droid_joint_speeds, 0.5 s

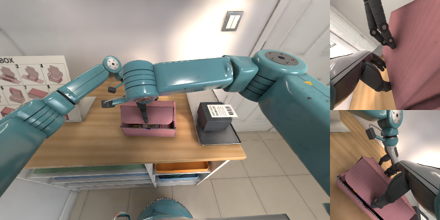R joints 103 6 -88 106 56 -95 95, 466 59 131, 2 0 -100, 100 6 2, 90, tips 15 -6 124, 21 98 126, 4 99 125. L joints 81 23 -64 63 104 -71 -58, 587 61 65, 0 -15 -99, -2 99 -15, 47, tips 12 -16 124, 21 -78 125, 4 -78 125. Torso joints 259. Base. Camera 166 -3 452, 67 -3 -74, -4 -100 0

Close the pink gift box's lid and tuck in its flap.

[-0.08, -0.01, -0.18, 0.12, -0.34, 0.01, 0.18, 0.21, 0.001, 0.003, 0.001, 0.000, 0.000, 0.000, 0.000, 0.000, 0.000, 0.00, 0.00, 0.00, 0.00, 0.00, 0.00, 0.00, 0.51, 0.005, 0.000, -0.001, 0.000, 0.000, 0.000, 0.000, 0.000, 0.000, 0.000, 0.000, 0.000, 0.000]
